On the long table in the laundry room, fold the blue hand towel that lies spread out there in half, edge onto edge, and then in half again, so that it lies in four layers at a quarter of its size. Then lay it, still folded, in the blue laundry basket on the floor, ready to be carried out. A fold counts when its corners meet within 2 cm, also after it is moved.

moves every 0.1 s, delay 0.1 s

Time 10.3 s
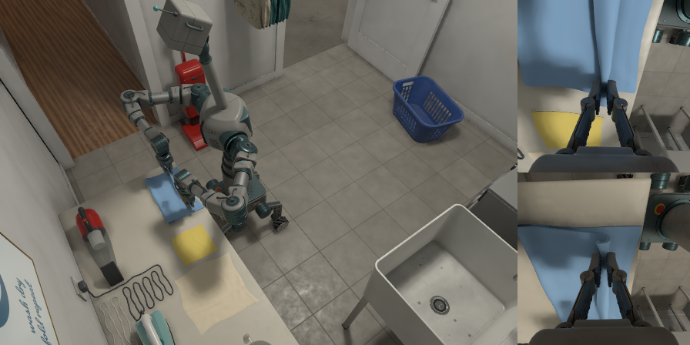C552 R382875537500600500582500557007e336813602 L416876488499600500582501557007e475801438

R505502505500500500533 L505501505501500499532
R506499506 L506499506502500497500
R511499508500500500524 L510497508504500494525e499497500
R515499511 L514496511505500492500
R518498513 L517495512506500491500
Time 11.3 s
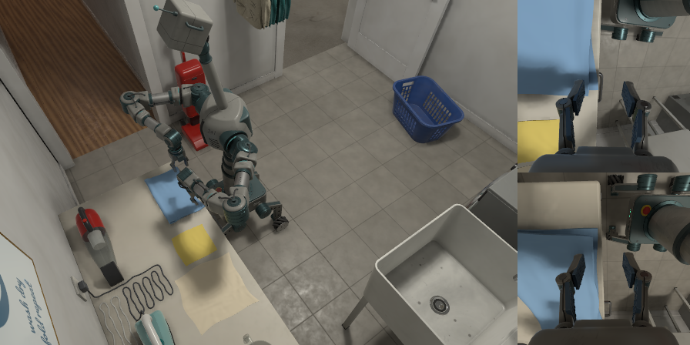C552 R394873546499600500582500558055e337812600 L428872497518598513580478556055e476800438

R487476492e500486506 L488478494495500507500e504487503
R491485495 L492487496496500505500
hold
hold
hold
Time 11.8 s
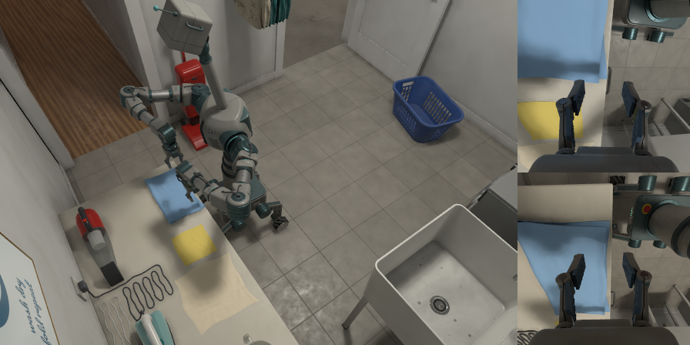C552 R390863543500600500582500557055e337806602 L424863494510599507581488557055e478795439

hold
R501499501 L500499501
hold
L500499501
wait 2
R498498500500492500500 L500493490
R496498499500484500500 L500488479499500501500
R496497499500481500500 L501485475
R496497500499481500500 L501486475499500501500
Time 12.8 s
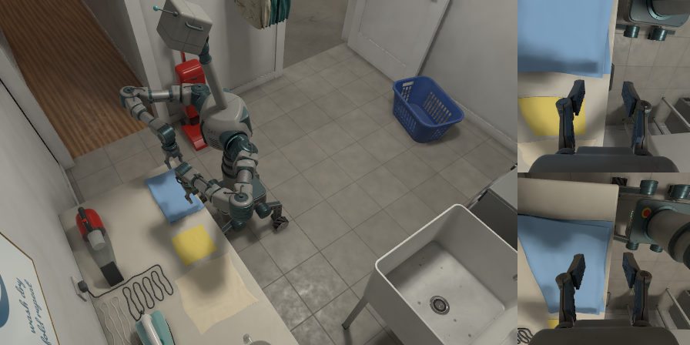C552 R389863543500600500575500566055e337806602 L424861489509599506581489557055e482796439

R496497500499481500500 L500485474499500501500
R496497500500480500500 L501485475498500501500
R496497499500480500500 L501486475498500501500
R495498499500481500500 L501487475499499501500
R495498499500481500500 L501487475499499501500
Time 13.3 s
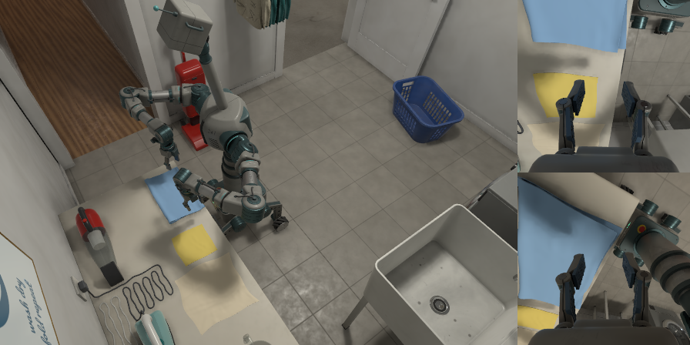C552 R387862542500600500546500589055e336808603 L424854475507600505581491557055e493799439

R496499500500481500500e499501502 L502488476498500501500
R496500500499481500500e499501503 L502489476498500501500e510500501
R496500499499481500497 L502491476498500501500
R496500499500480500500 L503491476498500502500
R496501500500480500495 L503493477
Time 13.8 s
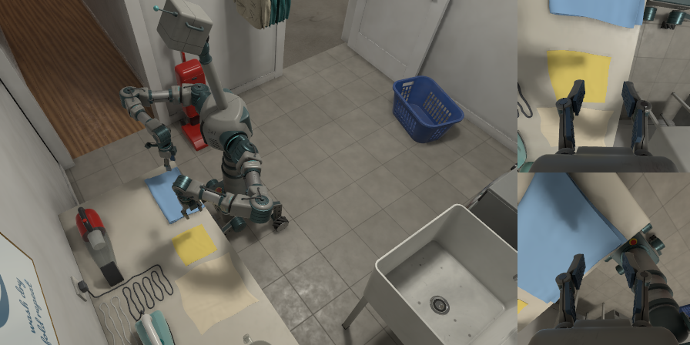C552 R384862541500600500512500599054e336809604 L425848461505600504581494558055e499801440

R496502499500481500500 L503494477499500501500
R496502499500481500500 L503494477
R496503500500481499500 L504495477498499501500
R496503500500481500496 L505495477
R496503500499481500500 L504496478498500501500
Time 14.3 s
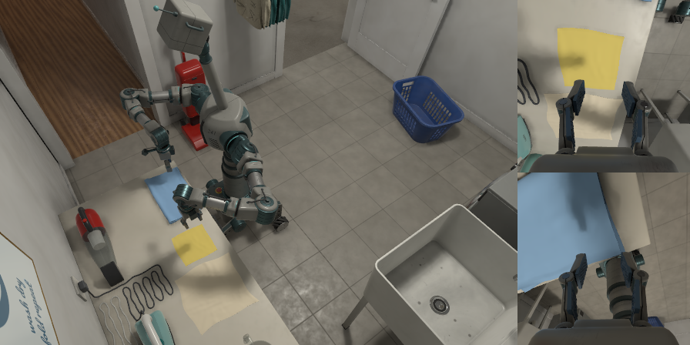C552 R382864540500600500476500597049e336811605 L426846448503600502581496558055e504804440

R496503499499481500500 L504496478
R496503499500481500500 L504496478499500502500
R496503500500483500500 L504495480
R498501501500489500500 L503496488499500501500
hold
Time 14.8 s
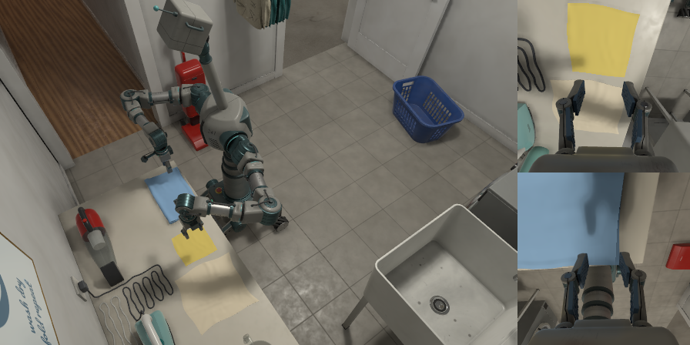C552 R380866539500600500444500583045e335814605 L428845436500600501581499559055e507806441

hold
R500499501
hold
hold
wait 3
L497507516502500502500
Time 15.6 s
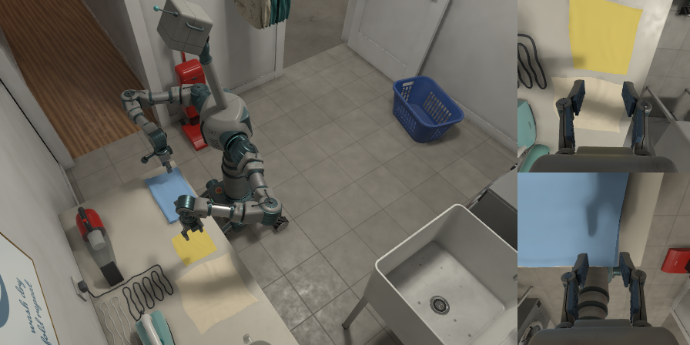C552 R379866539500600500441500581045e335814605 L429844435500600501581500559055e507806441

L493517531505500505500
L492523539507501506500
L492524541508501506500e504506501
L492525542509501507500e504505501
L492524542509501507500
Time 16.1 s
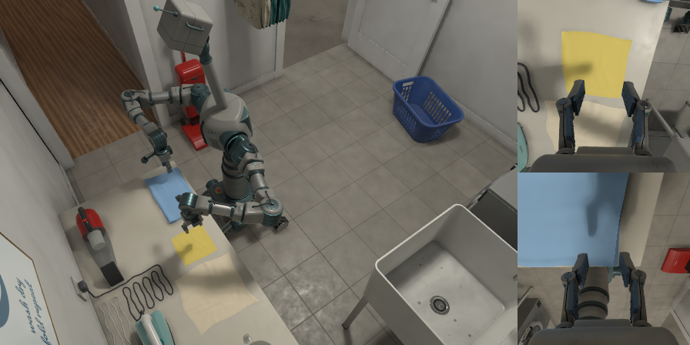C552 R379866539500600500441500581045e335814605 L425854449493599509581501558055e509809441

L492524543509501507500
L492525543509501507500
L492525542508501507500
L492524540508501507500
L494520535507501506500
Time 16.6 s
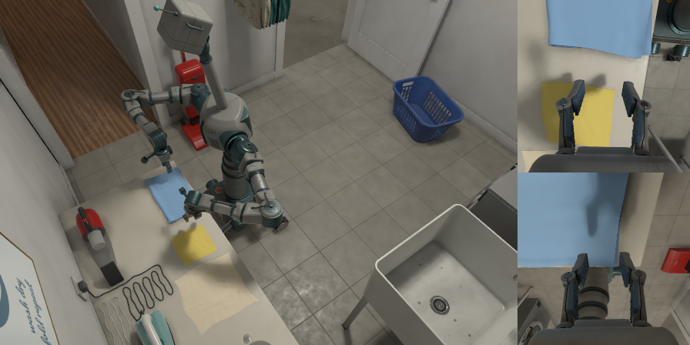C552 R379866539500600500441500581045e335814605 L421868471481595524582502557055e509813441

L496515528506501505500
L498507516
L499501506
hold
hold
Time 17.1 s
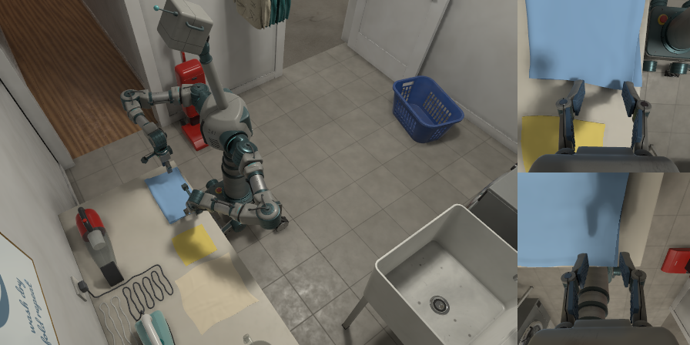C552 R379866539500600500441500581045e335814605 L418875482475592532583503556055e507814440

hold
hold
L501499501
L501499500
hold
L500499501
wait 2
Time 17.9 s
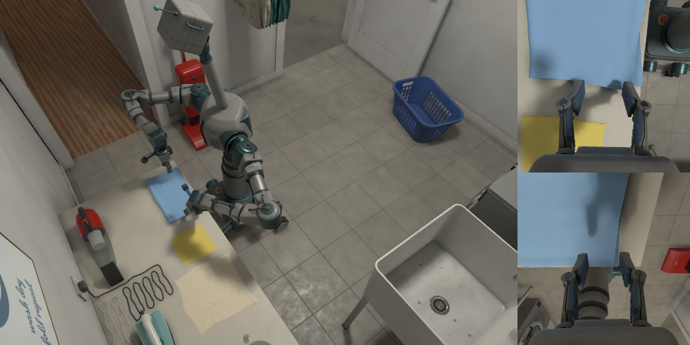C552 R379866539500600500441500581045e335814605 L418875482475591532583503556055e508814440

R511498489 L505486484497499498500
R522498477501501501500e509495463 L510475468494499495500
R528498471502502502500e512493456 L512470460493499494500
R528498470 L512470459493499494500
R529499468501501501500 L512470459493499494500
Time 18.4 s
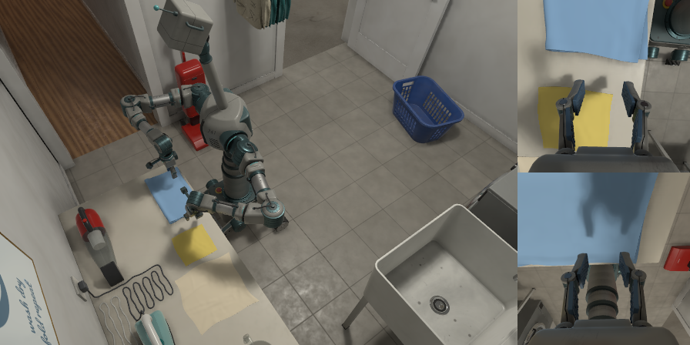C552 R388866529499600502443497582045e339812593 L422866468481595524582502557055e511814442

R530499466501502501497 L511471460492499494500
R531501465501502501500 L509474463492499494500e495491500
R532503463500501501500 L508477467493500494500e493490499
R533504462500501501500 L507480470493500494500e492490499
R532505462500501501500 L506482473493499495500
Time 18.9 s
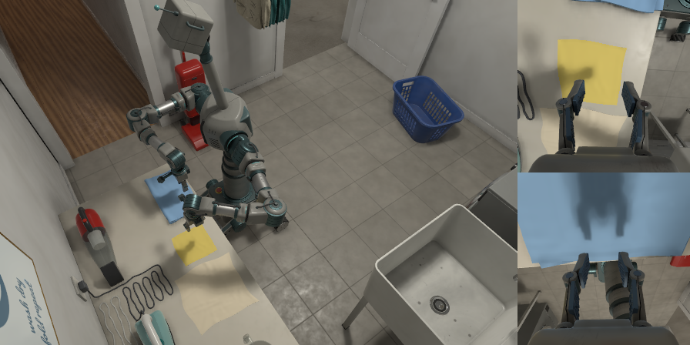C552 R405867509497600505445494583042e352812569 L427853448490599513582501558055e512811442

R531505462500501501500 L504483474493499495500
R531505463500501501497 L505483476493499495500
R529504467 L505485478494499495500
R525503472499501500500 L504487482495500496500
R514502484 L502492490497500498500
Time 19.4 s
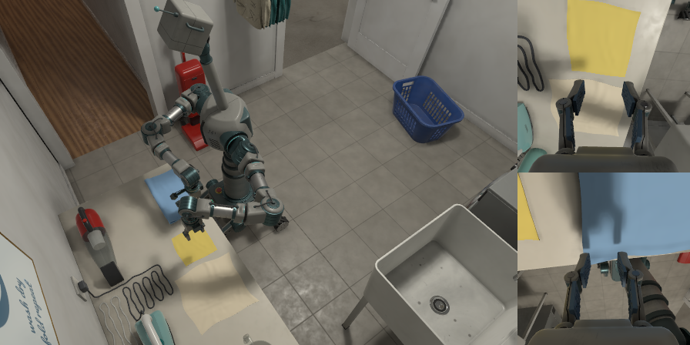C552 R421871490495600508447491584039e372814550 L430845434499600502581500559055e509807441

R504500495499500500500
hold
hold
hold
hold
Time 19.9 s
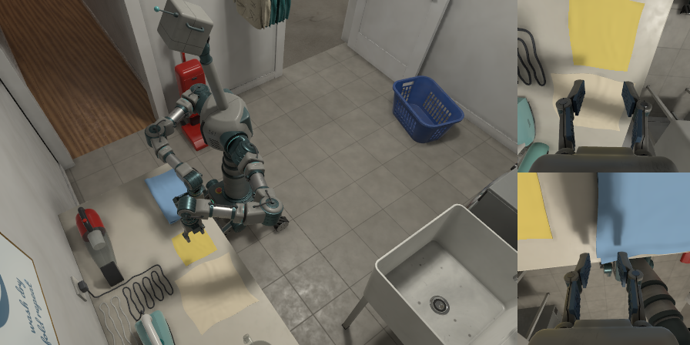C552 R423871487495600507447491584039e377814546 L430844433500600500581500559055e508807441

R500503502
R499511502
R498516502500501500500
R498515502 L500498501
R500510502
R500504502
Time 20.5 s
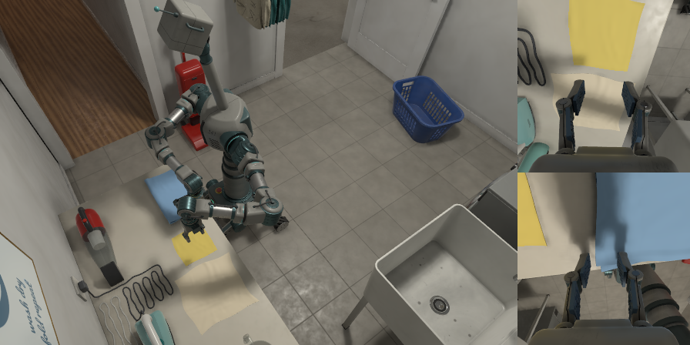C552 R423877487495600507448491585039e376817547 L430844432500600500581500559055e508807441

hold
R500499502
R500500502500500500497
R499500503
R498499504500500500489
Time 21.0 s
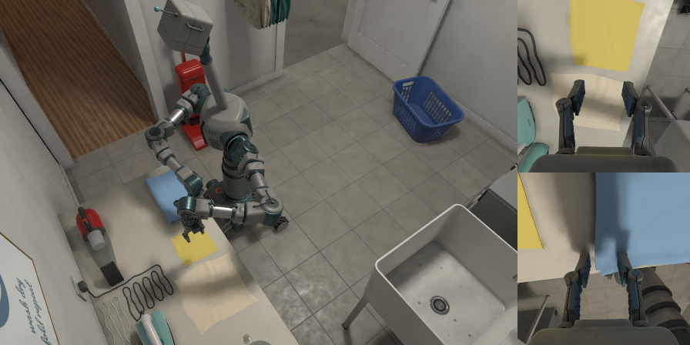C552 R423879487495600507448491585039e376818547 L430844432500600500581500559055e508807441

R498498505
R498498505500500500490
R499498505
R499498504
hold
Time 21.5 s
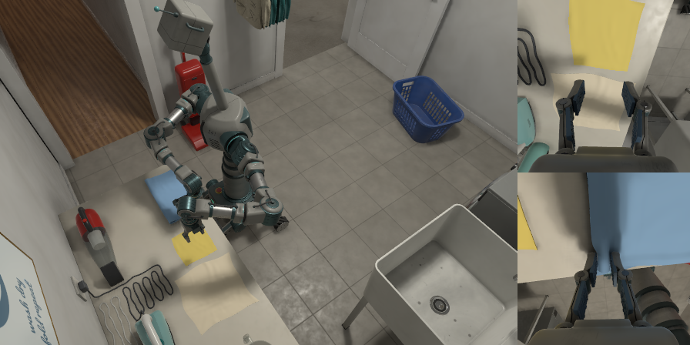C552 R421879489495600507448491585019e374818548 L430844432500600500581500559055e508807441

hold
hold
R501499500499500500505
R502500499499500500510
hold
R501499500498499499500
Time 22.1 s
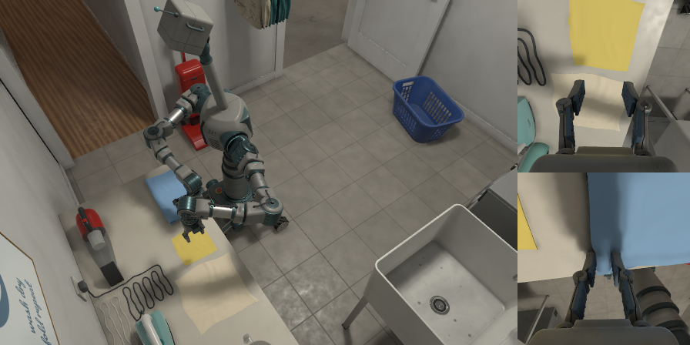C552 R422879489495600507448492585028e374818548 L430844432500600500581500559055e508807441

R501498501494499496500
R500497502491500494500
R500497502493500495500
hold
hold
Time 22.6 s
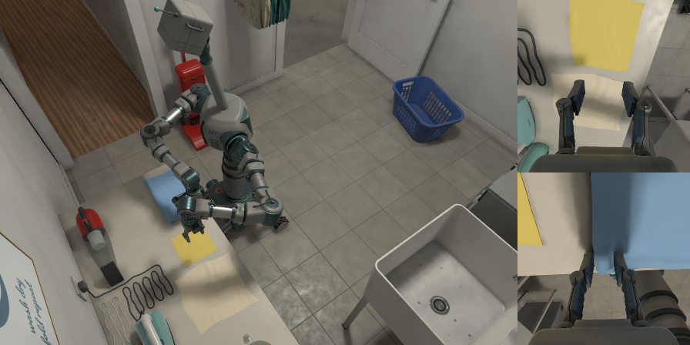C552 R422879489501600497447503585029e369819551 L430844433500600500581500559055e508807441

hold
R499499503497501498494
R497498505495501497490
R497498506497500498490
R498499505499500499491
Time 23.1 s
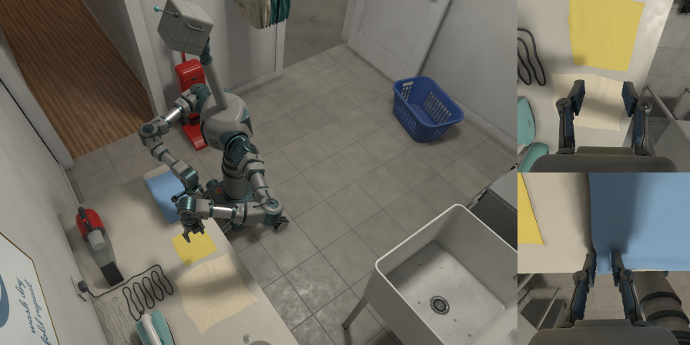C552 R421879489504600493447508585019e366820553 L430844432500600500581500559055e508807441

R499499505500500500491
R498499505500500500495
hold
hold
hold
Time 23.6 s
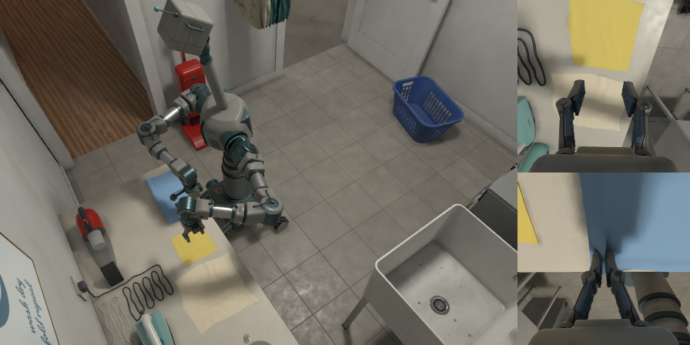C552 R420879491505600493447509585004e364820555 L430844432500600500581500559055e508807441

R501493502
R501487504500500500490
R503486507502499502500
R506490508504498503500
R507497507
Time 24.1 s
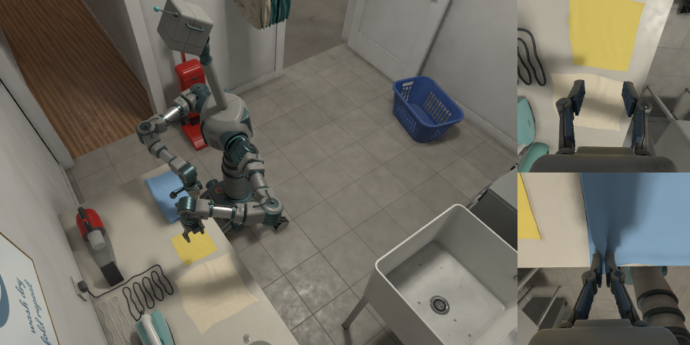C552 R420875492504600494447507584003e364818555 L430844432500600500581500559055e508807441

R507503505
hold
R502501502
hold
hold
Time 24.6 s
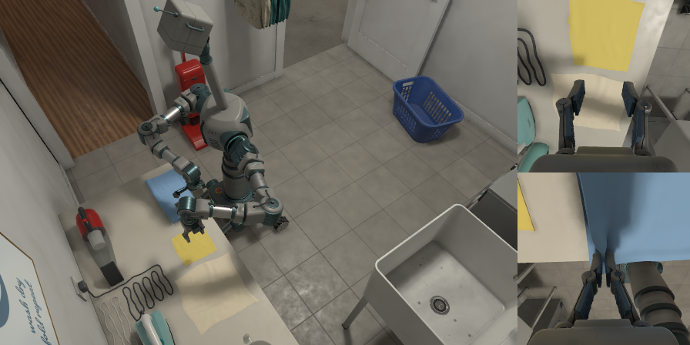C552 R423876494502600496446504584003e366818554 L430844432500600500581500559055e508807441

R494488502501499501500
R487477503
R479467504
R474463506
R473460508
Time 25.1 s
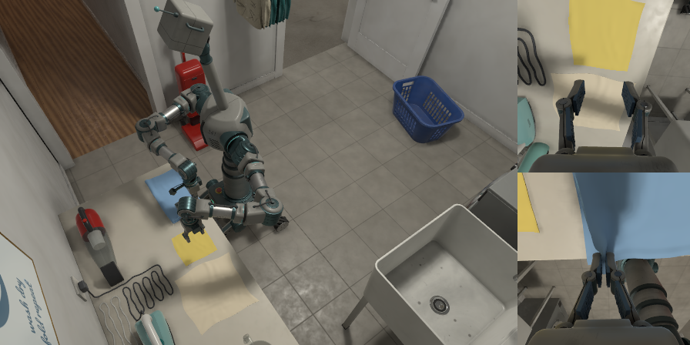C552 R418868495502600497445503584003e363813556 L430844432500600500581500559055e508807441

R477463509
R488474509
R499488507
R510505503
R516518500
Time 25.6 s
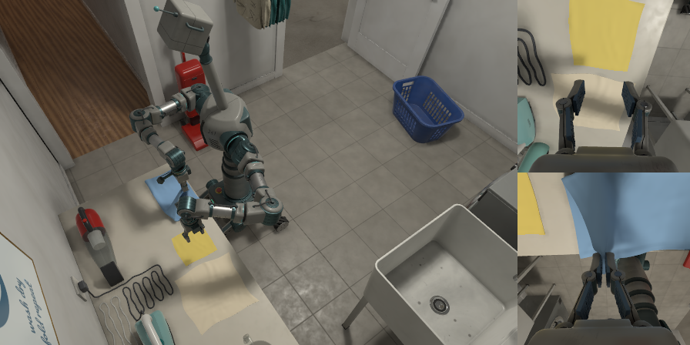C552 R409853498502600497445503584003e358806562 L430844433500600500581500559055e508807441

R522527498
R524530497
R523529497
R520527497
R515523498
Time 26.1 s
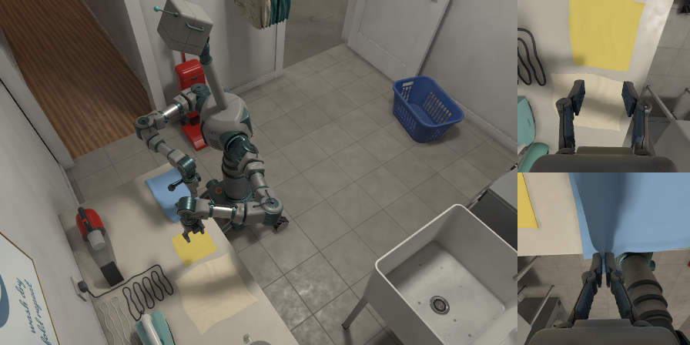C552 R420867497501600498445503584003e364813556 L430844432500600500581500559055e508807441

R510518499
R506509501
R502502501
hold
hold
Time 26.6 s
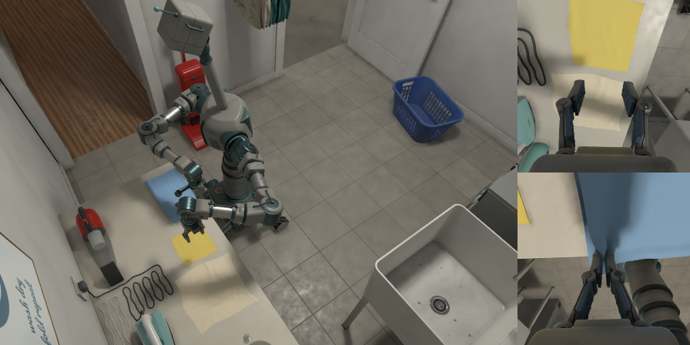C552 R424875496501600497445503584003e367817553 L430844432500600500581500559055e508807441

hold
hold
hold
R497491504497500498500 L495510520505500503489
R492484507493500496500 L490522538510501507477
R488481509492500494500 L488528547513501509500
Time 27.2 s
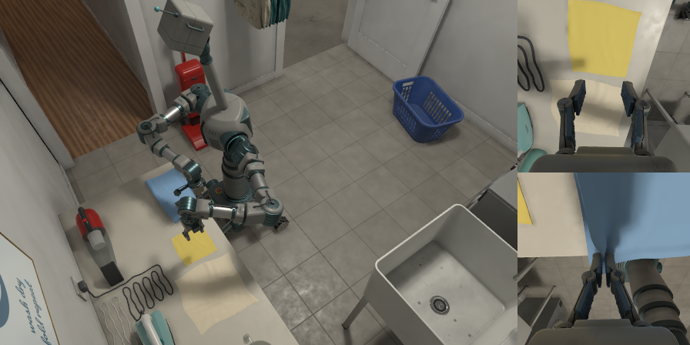C552 R423873496503600494445507583003e365817554 L429848437497600505581500559047e508807441

R486481509492500494500 L487528548514501510481
R485482510492500494500 L487528548514501510500
R485483510493501495500 L487528548515501511485
R491489507496500497500 L487528548515501511500
R497495503498500499500 L488528547514501510488
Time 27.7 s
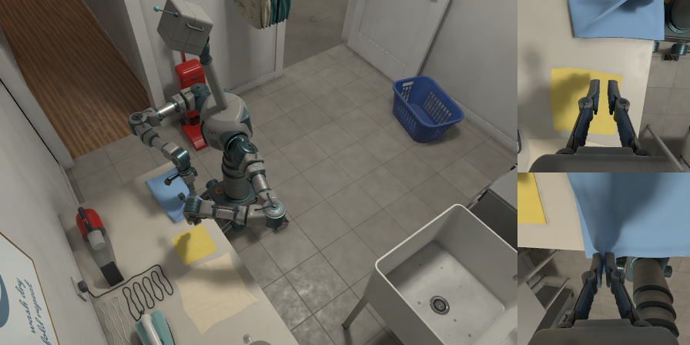C552 R416864501513597481447523582003e353816567 L421863462480594529582500557007e512813442

L490525541512501509500
L492520534511500508500e498503498
L495510521507500505500e498500499
L499502509e499499499
hold
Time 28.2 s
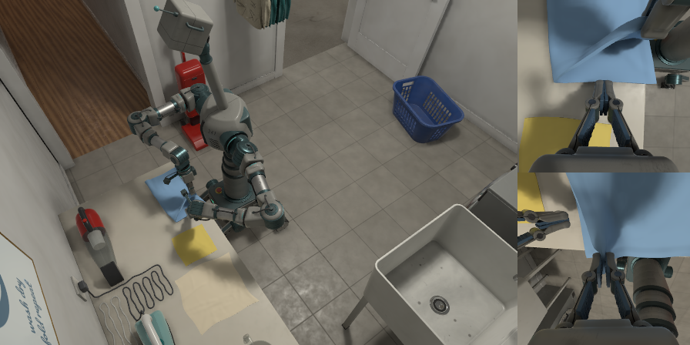C552 R416864501513597480447524581003e352816568 L417874478470584545583500556000e511816442

hold
L499499501
L494503503
L489508504
R500499501 L490509504
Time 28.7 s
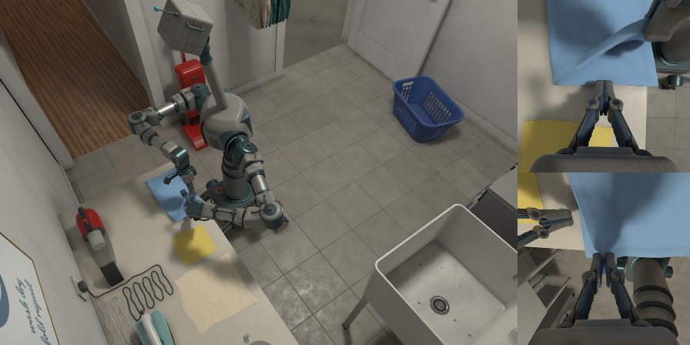C552 R416864501513597480447524581003e352816568 L415875479470584545583500556000e510815441

L495507503
L499504502
L500500501
hold
hold
L498498500
